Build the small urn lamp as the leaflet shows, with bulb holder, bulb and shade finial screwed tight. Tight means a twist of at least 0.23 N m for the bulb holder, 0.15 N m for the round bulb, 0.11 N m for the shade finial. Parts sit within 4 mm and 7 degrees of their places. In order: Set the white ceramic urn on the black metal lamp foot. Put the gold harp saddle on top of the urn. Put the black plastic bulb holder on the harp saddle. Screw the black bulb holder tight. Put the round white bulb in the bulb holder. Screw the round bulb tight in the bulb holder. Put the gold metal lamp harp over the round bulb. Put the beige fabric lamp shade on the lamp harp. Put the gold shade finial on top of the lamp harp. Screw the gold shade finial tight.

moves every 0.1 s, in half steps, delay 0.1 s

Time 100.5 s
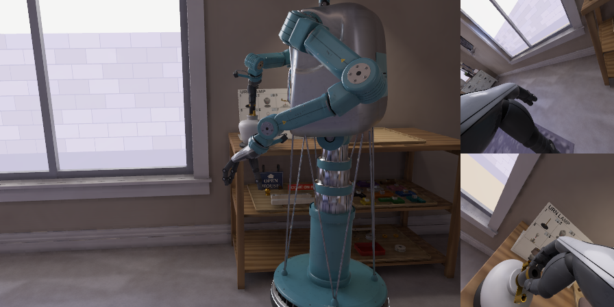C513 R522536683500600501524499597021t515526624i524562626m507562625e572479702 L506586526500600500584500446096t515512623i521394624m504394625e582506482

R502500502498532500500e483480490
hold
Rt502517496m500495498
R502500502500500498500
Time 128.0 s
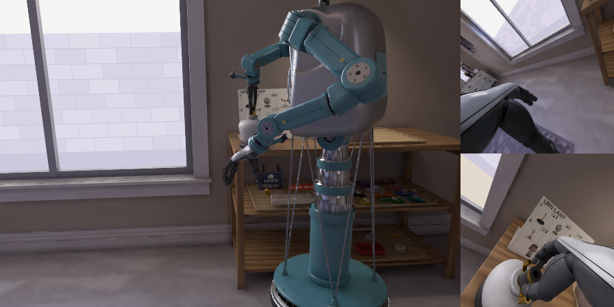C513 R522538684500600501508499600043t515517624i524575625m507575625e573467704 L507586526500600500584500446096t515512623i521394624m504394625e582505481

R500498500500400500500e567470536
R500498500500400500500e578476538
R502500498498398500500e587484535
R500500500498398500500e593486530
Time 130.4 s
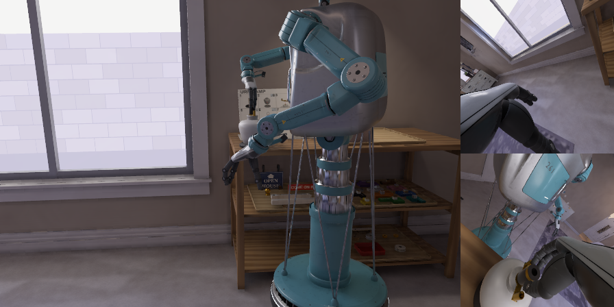C513 R522537683500600499510499401032t515524625i524570625m507570625e583472709 L507586526500600500584500446096t515512623i521394624m504394625e582505481

Rt500505500i500495500m500495500
Rt500500499i500495500m500495500
Rt500499500i499500500m500495500
Rt500506498i499498499m499499499
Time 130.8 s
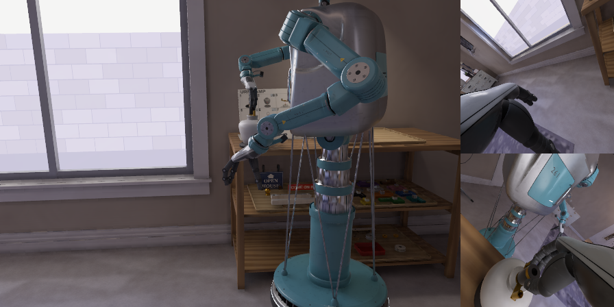C513 R522537683500600500512500401025t515525625i524566626m507565626e583472709 L507586526500600500584500446096t515512623i521394624m504394625e582505481

Rt501513497i499496498m499498498
R500502502500510500500t501518495i499492498m499495497
R500500500500528500500t502517496m500493498
R500500500500552500500
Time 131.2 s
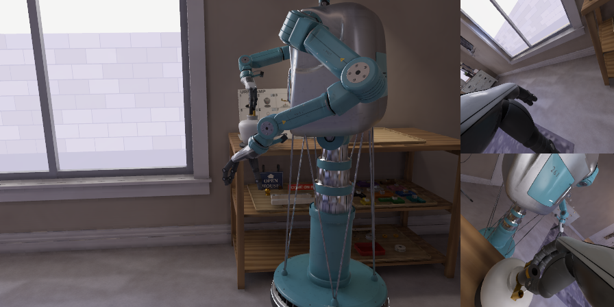C513 R522537683500600500507500400022t514528624i524566625m506565625e585472710 L507586526500600500584500446096t515512623i521394624m504394625e582505481

R500502500500578500500e566488524
R500502502500596500500i499492498e578480524
R500502502500602500500e577474518
R500502502500592502500e560470512
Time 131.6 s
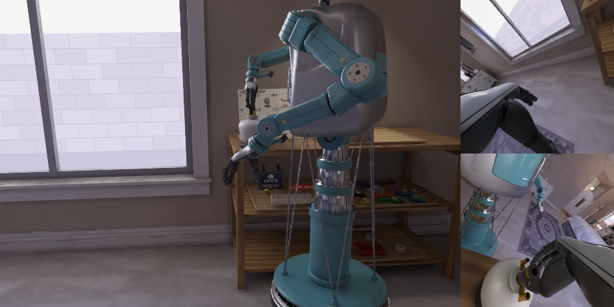C513 R522537683501600501451501413022t515528624i524566625m506564625e600468714 L507586526500600500584500446096t515512623i521394624m504394625e582505481

R500502502500576502500e537462505
R500502502498564500500e520462501
R502502502498560500500e516474500
R502502500500560500500e518502502
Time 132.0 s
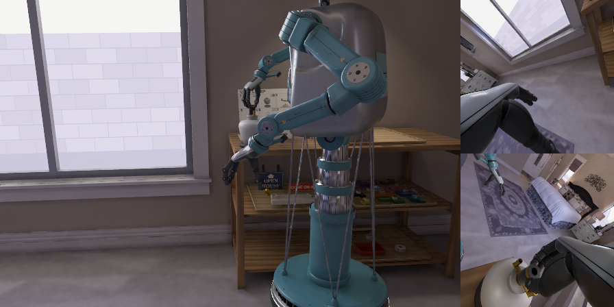C513 R522537683500600500413500451022t515528624i524565625m507564625e606461715 L507586526500600500584500446096t515512623i521394624m504394625e582505481

R500502500500560500500e521530503
R500504502500564500500e515542504
R500504502500574500500
R500502502500586500500
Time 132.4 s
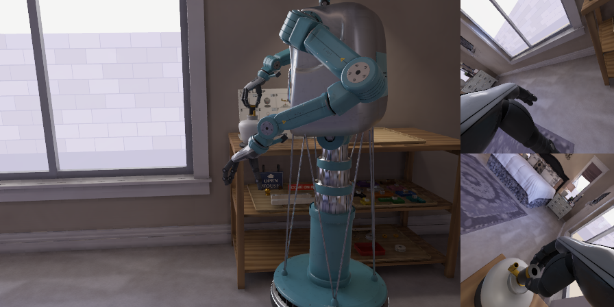C513 R522537683500600500400500493022t514528624i524565625m506564625e608467716 L507586526500600500584500446096t515512623i521394624m504394625e582505481

R500502502500594500500
R500504502500600500500
R500504502502602500500e417518482
R500502502502604498500e408516474
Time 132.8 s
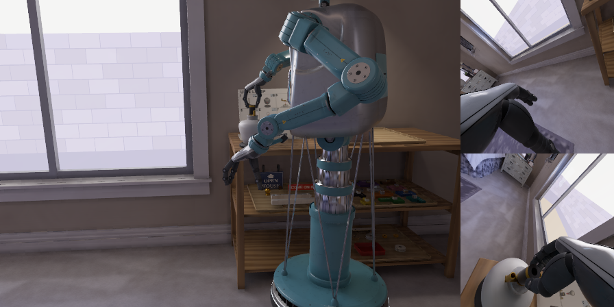C513 R523537683499600499418500557021t514528624i524565625m506564625e597472714 L507586526500600500584500446096t515512623i521394624m504394625e582505481

R501502504502604498500e407520468
R502502502502604498500e411522463
R502504502502604498500e412496459
R502504502502602498500t503515496e414466457
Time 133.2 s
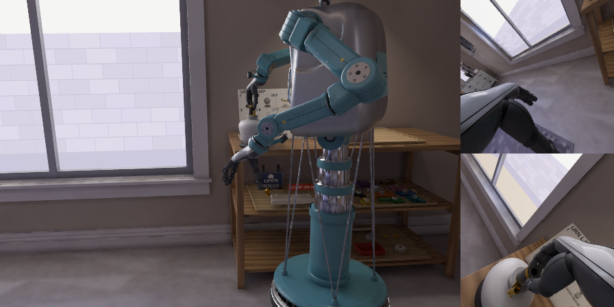C513 R523537683499600499478500598021t514528624i524565625m506564625e579474707 L507586526500600500584500446096t515512623i521394624m504394625e582505481

R502502502502590498500t502507498i499497499m500498499e430456461
R500502502502568498500t501500500i500501500m500501500e454478470
R500502502500542498500t500499500
Rt501500500i500502500m500502500
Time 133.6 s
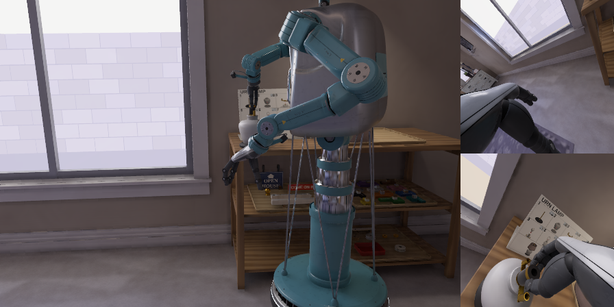C513 R523538683499600500534500594024t513525624i524565625m506564625e569469701 L507586526500600500584500446096t515512623i521394624m504394625e582505481

Rt501499500i500503500m500503500
Rt501498500i500504500m500504500
R502500500500490498500t502493499i500508500m500509500
R502502500500472498500t502493499
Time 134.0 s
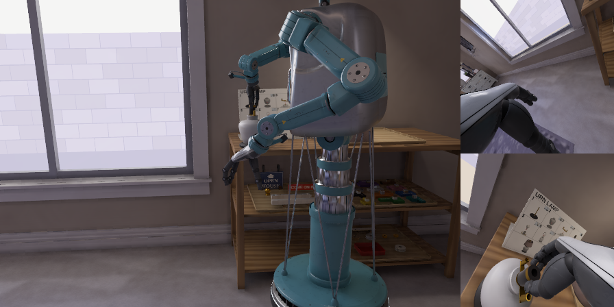C513 R523538683499600500537500593030t513523624i524569625m506568625e569469701 L507586526500600500584500446096t515512623i521394624m504394625e582505481

R500500502500444498500t501496500
R498500502500418500500e540474527
R498500502500404500500t500501500e555470533
R500500500500400500500t500501500e567474536
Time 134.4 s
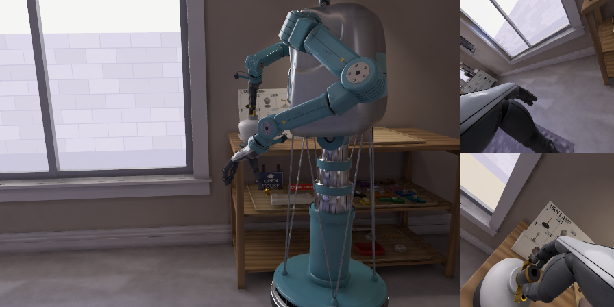C513 R523538684500600500492500600042t515518624i524574625m506574625e576465706 L507586526500600500584500446096t515512623i521394624m504394625e582505481

R500500500500398500500e579480536
R498500500500398500500e587484535
R498498500498398500500e588486529
R498500498498400500500e586488523
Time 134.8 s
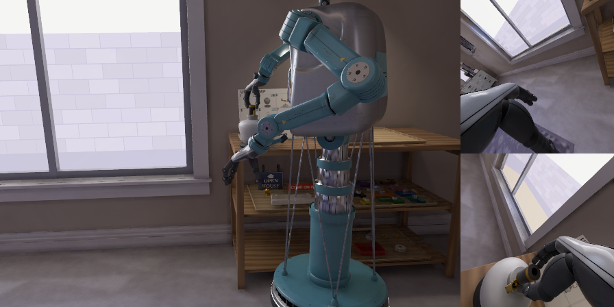C513 R522538684501600501427500568041t515518624i524574625m506575625e593461712 L507586526500600500584500446096t515512623i521394624m504394625e582505481

R500500498498400500500e577492516
R500500500498402500500
R498500502498416500500
R496496502498438502500
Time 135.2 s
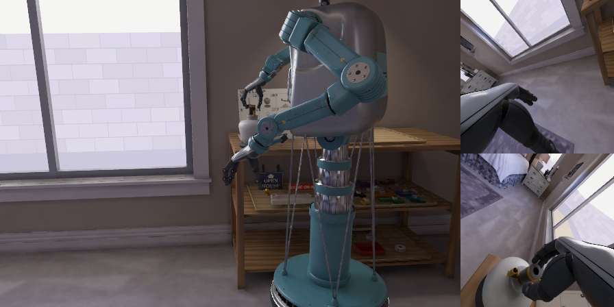C513 R523538683501600501400501503041t515518624i524574625m506575625e604457714 L507586526500600500584500446096t515512623i521394624m504394625e582505481

R498498500498452500500e482452488 Le500500500
R500500500498458500500e472452485
R496498502500460500500e483478492
R496500502502456500500e505530507
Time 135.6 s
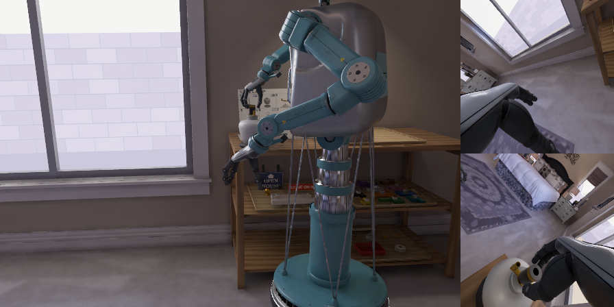C513 R522538683500600500405500468041t515518624i524574625m506575625e601450712 L507586526500600500584500446096t515512623i521394624m504394625e582505481

R500502500500450500500e516566514
R502500500498446500500e514576512
R502500500500442500500e499562506
R502502500500428500500
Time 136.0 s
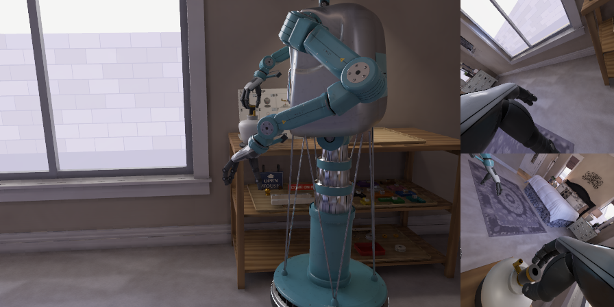C513 R522538683500600500423500437041t515518624i524574625m506575625e603463715 L507586526500600500584500446096t515512623i521394624m504394625e582505481

R500502498500410500500
R500498500500400500500e427526483
R500500498500400500500t500502500i500498500m500499500e418516474
R500500498500418500500t500505500i500496500m500496500e428508475
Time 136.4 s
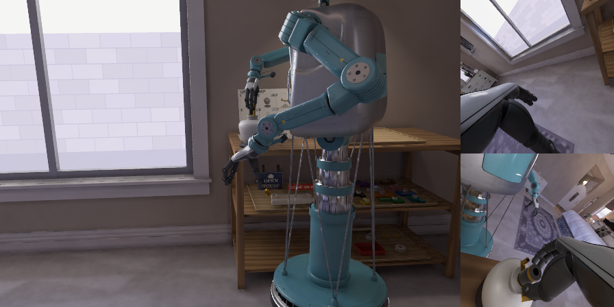C513 R523538683500600500476500403041t515519624i524574625m506575625e590470712 L507586526500600500584500446096t515512623i521394624m504394625e582505481

R500500500500440500500i500496500
R500502502502468500500t500504500i500496500m500496500
R500500502502488500500t500503500i500496500m500496500
Rt500503500i500496500m500496500
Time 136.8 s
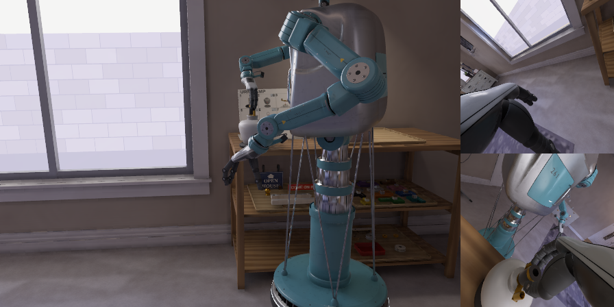C513 R522538683500600500513500401031t515523624i524570625m506570625e583471709 L507586526500600500584500446096t515512623i521394624m504394625e582505481

R500500500t500503500i500496500m500496500
Rt500504500i500496500m500496500
Rt500504500i500496500m500501500
Rt500499500i500501500m499500500
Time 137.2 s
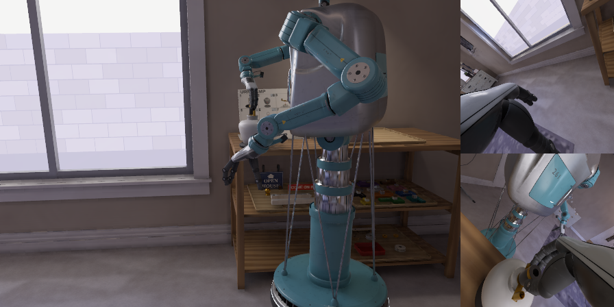C513 R522538683500600500513500401025t515526625i524565626m506567625e583470709 L507586526500600500584500446096t515512623i521394624m504394625e582505481

Rt500505499i500498499m500497499
R500500500500502500500t501511497i499495498m500494498
R500500500500518500500t501509498i499496499m500495499
R500500500500538500500t501510497i499496499
R500500500500564500500m500495498e553490521
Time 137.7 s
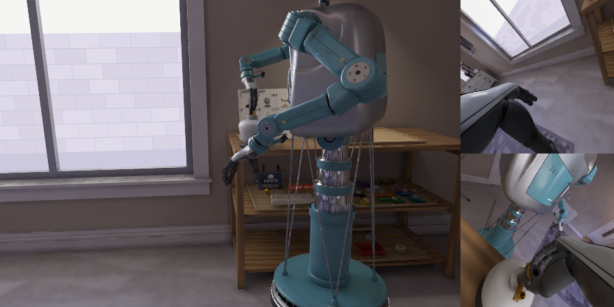C513 R522538683500600500500500400023t515528624i524565625m506566625e586470710 L507586526500600500584500446096t515512623i521394624m504394625e582505481

R500500500500586500500t501511498i499495499m500494498e572482523
R500500500500598500500e577478520
R500500498500600500500t501512497i499494499m500493498e569472515
R498502498500586502500t501514496i499493498e547468508
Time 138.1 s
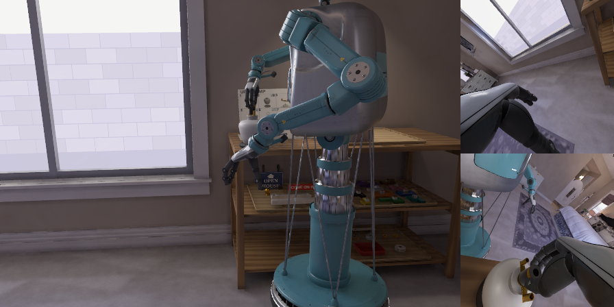C513 R522538683501600501438501421022t515528624i524564625m506566625e600466714 L507586526500600500584500446096t515512623i521394624m504394625e582505481

R498502498500568502500i499493498m499492497e527466503
R498502500500560500500t501515496
R500502500498558500500e510478499
R500502498498556500500e514504502
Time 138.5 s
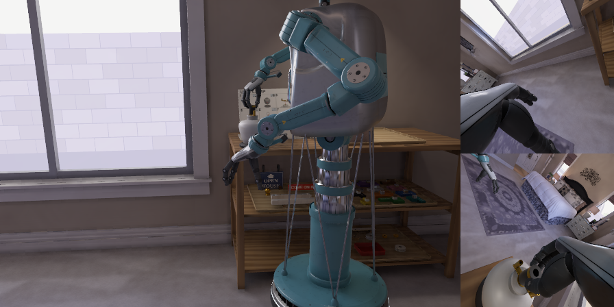C513 R522538683500600501410501457022t515528624i524563625m506565625e605459715 L507586526500600500584500446096t515512623i521394624m504394625e582505481

R500502498498556500500e521532505
R498502498500558500500e517550506
R498502500502570500500e504554501
R498502500502588500500
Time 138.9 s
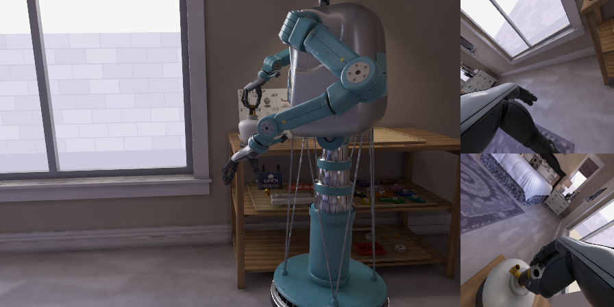C513 R522538682501600500400501499021t513528624i523563625m506565625e607467715 L507586526500600500584500446096t515512623i521394624m504394625e582505481

R498502500500600500500
R498502500500604500500
R496502501500604500500t504515496e413522479
R498502500502604500500e402514472
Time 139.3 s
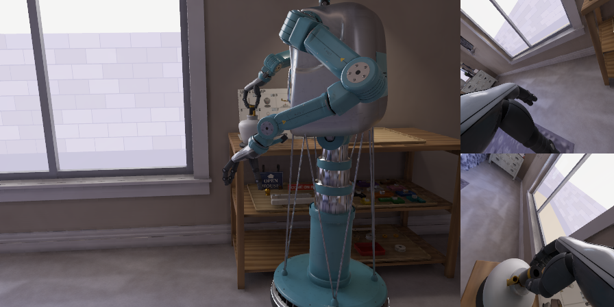C513 R522538683500600499425501566021t513528624i523563625m505565625e595473713 L507586526500600500584500446096t515512623i521394624m504394625e582505481

R498502500502604500500e401510464
R498504500502604498500e408512459
R498504498502602498500e412490455
R498504498500602498500t504514496i499495499m500494498e415464452
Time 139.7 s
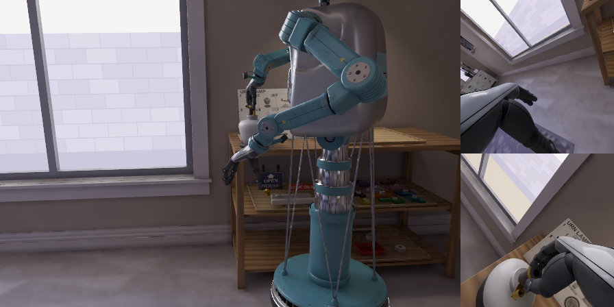C513 R522538683499600500489500599021t514528624i523563625m505566625e577474706 L507586526500600500584500446096t515512623i521394624m504394625e582505481

R500502498502586498500t502506498i500498499m500497499e432458458
R500502498502564498500t500499500i500499500m500499500e456480469
R500502500500538498500t500498500i500501500m500501500
R500502498t500498501
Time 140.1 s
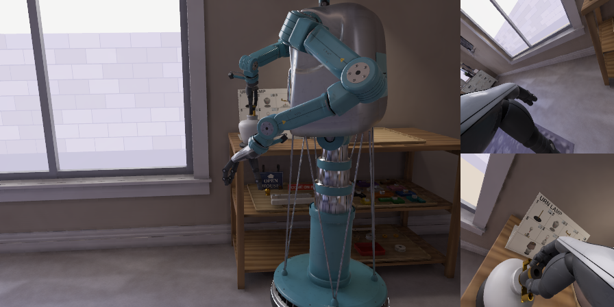C513 R521538683499600501536500593024t513526624i524564625m505567625e567469700 L507586526500600500584500446096t515512623i521394624m504394625e582505481

Rt501498500i500502500m500501500
Rt501496500i500504500m500503500
R500500500500488498500t501493500i500510500m500508500
R500500500500468500500i500511500m501508500
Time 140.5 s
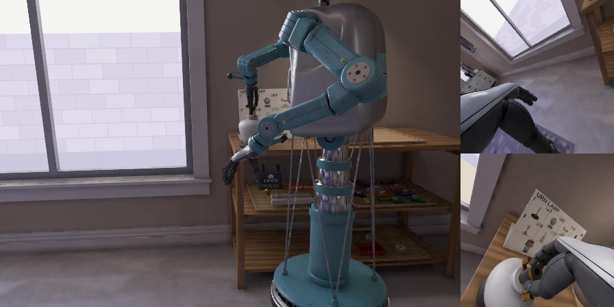C513 R521538683500600500535500594033t514522624i524570625m505572625e567469699 L507586526500600500584500446096t515512623i521394624m504394625e582505481

R502500502500438500500t501496500i500506500m501504500
R502500500500410500500i500501500m501500500e547472532
R502498500500396500500e561466538
R502500500500392500500e576472541
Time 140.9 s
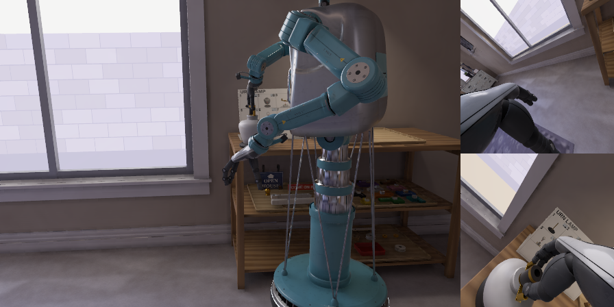C513 R522538683500600501477499597042t515519624i524575625m506575625e576464705 L507586526500600500584500446096t515512623i521394624m504394625e582505481

R502500500498392498500e588480541
R502500500498392498500e596484538
R502500502498392500500e597486530
R500498502498392502500e587482521
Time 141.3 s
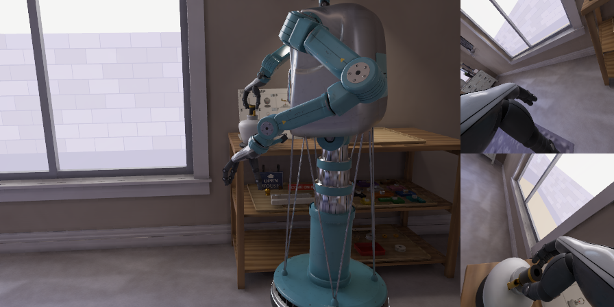C513 R522539683501600500415501552042t515519624i524575625m507575625e594460713 L507586526500600500584500446096t515512623i521394624m504394625e582505481

R500498502498398500500e562476510
R500502500498408500500e529466502
R498500500498420500500
R498500502498440500500
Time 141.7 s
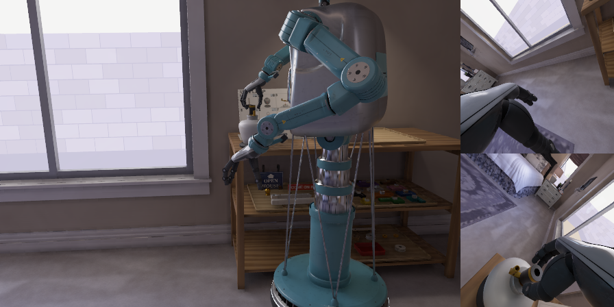C513 R523539682501600500401501487042t515519624i524575625m507575625e601453713 L507586526500600500584500446096t515512623i521394624m504394625e582505481

R497496504498456502500e478456485
R497498504500464502500e487488494
R496500502500464500500e505526507
R498500500500464500500e518552518
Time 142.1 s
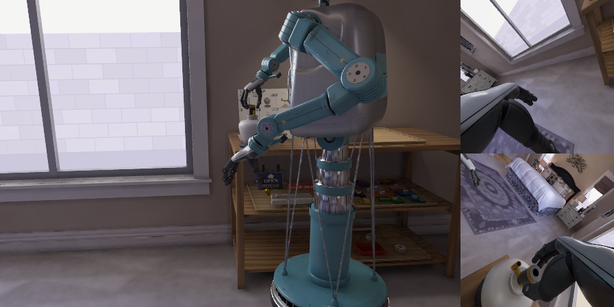C513 R522538683500600500409500459042t515519624i524575625m507575625e599450712 L507586526500600500584500446096t515512623i521394624m504394625e582505481

R502500498500458500500e524568517
R502500500500440500500e512582513
R502502500500424498500e489580506
R500500500500410500500e459558495
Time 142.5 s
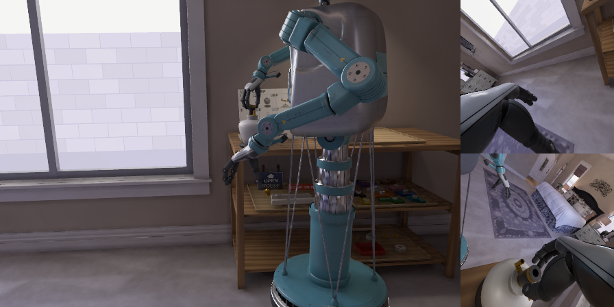C513 R522538683501600500433501426042t515519624i524575625m507575625e601465715 L507586526500600500584500446096t515512623i521394624m504394625e582505481

R500498500500398500500e433534484
R500498498498392500500e414520475
R500500498500390500500e407516466
R498500500500404500500e417510464
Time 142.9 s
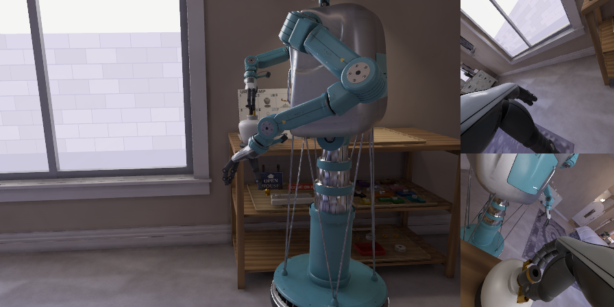C513 R522538682500600499502499400042t515519624i524575625m507575625e585471710 L507586526500600500584500446096t515512623i521394624m504394625e582505481

R500500500502428500500e438502470
R500502502502458500500
R500500502502482500500
hold
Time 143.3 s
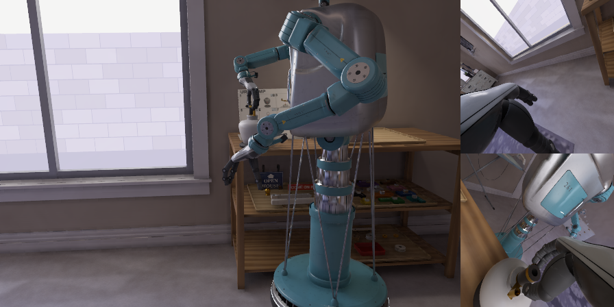C513 R522538682500600499537499407042t515519624i524575625m507575625e577472706 L507586526500600500584500446096t515512623i521394624m504394625e582505481

hold
hold
Rt500505500i500496500m500495500
hold
Ri500496500m500495500
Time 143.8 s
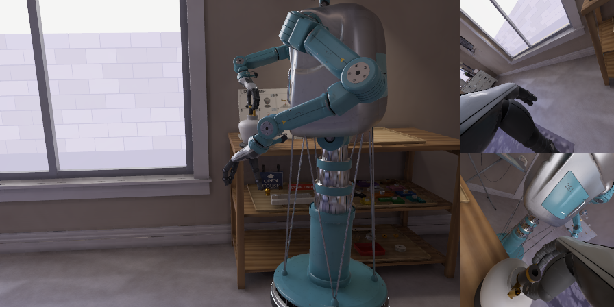C513 R522538682500600500537500407035t515522624i524572625m507571625e576472706 L507586526500600500584500446096t515512623i521394624m504394625e582505481

Rt500504500i500496500m500495500
Ri500496500m500495500
Rt500503500i500496500m500495500
Rt500499500i500496500m500495500
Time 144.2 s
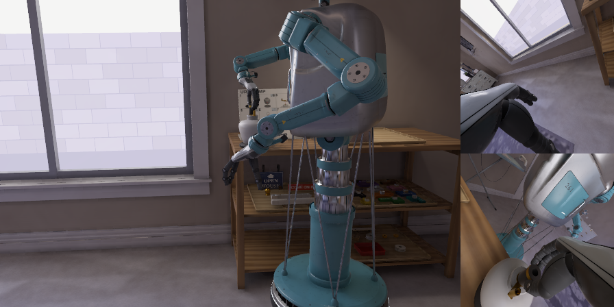C513 R522538682500600500537500407027t515525624i524567625m507566625e576472706 L507586526500600500584500446096t515512623i521394624m504394625e582505481

Ri500496500m500495500
Ri500496500m500500499
Ri500495500m500501499
Rt501509498i499497499m500495498
Rt502521494i498491497m499488496
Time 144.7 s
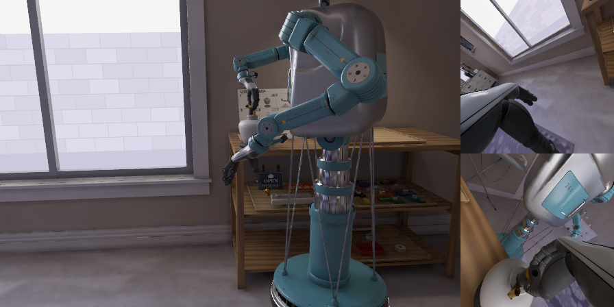C513 R522538682500600500537500407026t515524624i524564626m507565625e577472706 L507586526500600500584500446096t515512623i521394624m504394625e582505481

Rt503527491i498488495m499485494
Rt502524493m499488495
Rm500487495
R498500500500512500500
R498500500500532500500
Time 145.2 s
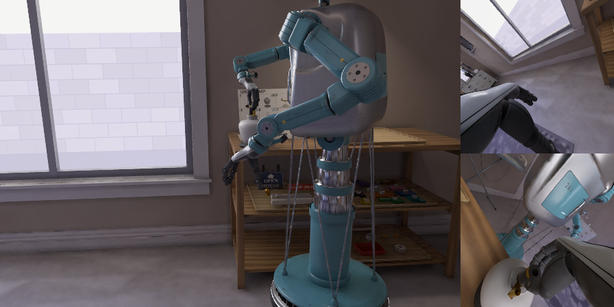C513 R522538682500600500536500407021t515527624i524563625m507562625e577472706 L507586526500600500584500446096t515512623i521394624m504394625e582505481

R498502502502558500500
R498502502502584500500e571490531
R498502502500602500500t502527491i497487496m498485494e585484533
R499502504500608500500t503530489i497485495m498484493e588480529
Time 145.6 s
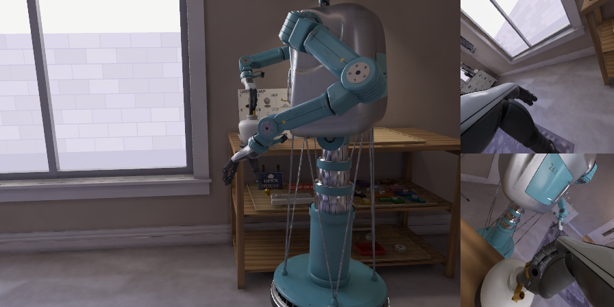C513 R522538682500600501489501401021t515527624i524563625m507563625e590470712 L507586526500600500584500446096t515512623i521394624m504394625e582505481

R499502504500604502500t503533486i497484494m499482491e579476520
R499504504500598502500t503533487i497483494e562466512
R501502504500588502500t503532487e539450505
R500502502500574500500
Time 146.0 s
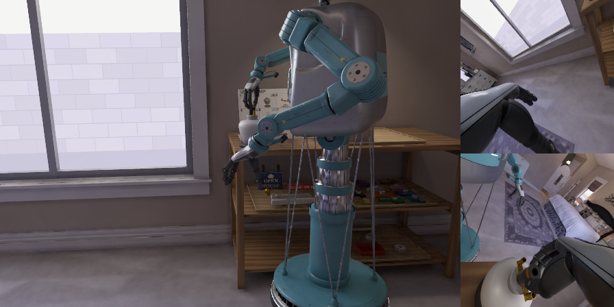C513 R522538683500600501425501433020t515527624i525563625m507562625e603463715 L507586526500600500584500446096t515512623i521394624m504394625e582505481

R500502502498562500500e512470498
R500502500498556500500e516502502
R500502500500560498500e519536506
R500502500500570498500e517558506
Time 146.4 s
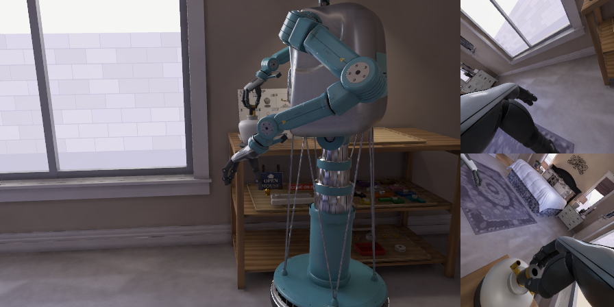C513 R522538683500600500404500472020t515527624i525563625m507562625e606462715 L507586526500600500584500446096t515512623i521394624m504394625e582505481

R500502502500576500500e508562503
R501502504500570502500
R501500504500558502500t506533486i497485494
R498500502500536500500
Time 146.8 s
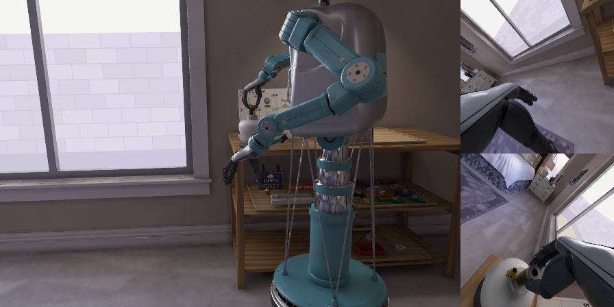C513 R522538683500600500402500522020t513527624i525563625m508562625e606471715 L507586526500600500584500446096t515512623i521394624m504394625e582505481

R498500502t507532487
Ri497486495
Rt508533487i496485495m497482491
hold
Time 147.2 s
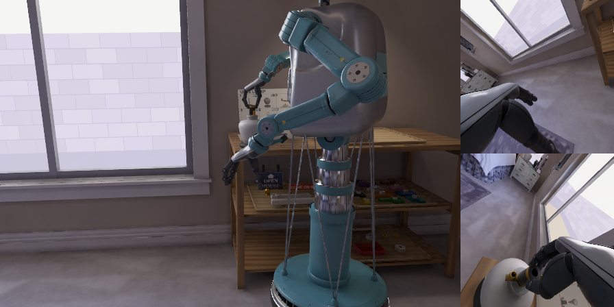C513 R522538683500600500405500532020t513527624i525562625m508562625e605472715 L507586526500600500584500446096t515512623i521394624m504394625e582505481

R498500502500506500500t507533486
R501502504500518500500
R501502504500534500500
R501502504500556498500
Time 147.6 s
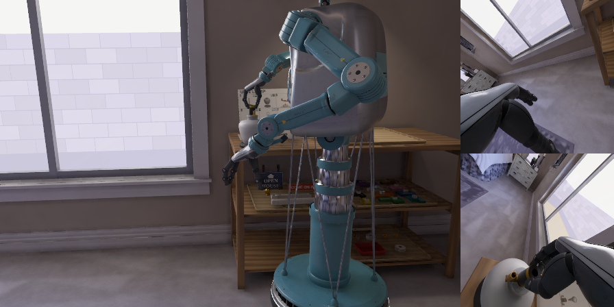C513 R522538683499600500408499540020t515527624i524563625m505561625e603473715 L507586526500600500584500446096t515512623i521394624m504394625e582505481

R500504502500564498500
R500504502500554498500e450508488
R502502502500536498500e464502490
R502502502500520498500e481500494
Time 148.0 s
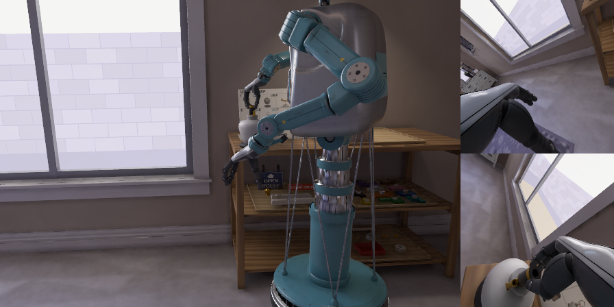C513 R522538683500600500430500572020t511527623i524562625m505561625e593475713 L507586526500600500584500446096t515512623i521394624m504394625e582505481

hold
Rt511533487
hold
Rt510529489i498487495m500485492
Rt504513497i499494498m500493497
Rt499500500i500501500m499500500
Rt500499500m499501500
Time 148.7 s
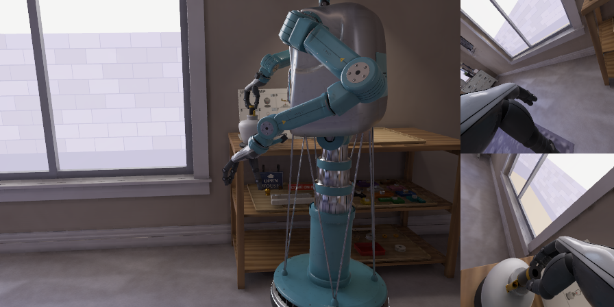C513 R522538683500600500434500575021t511527624i524563625m506562625e593475712 L507586526500600500584500446096t515512623i521394624m504394625e582505481

R500502502500500500500t500499500i499501500m500502500
R500502500t500498500i500502500m500502500
Rt500496500i500504500m500505500
Rt502491500i500510500m500511500
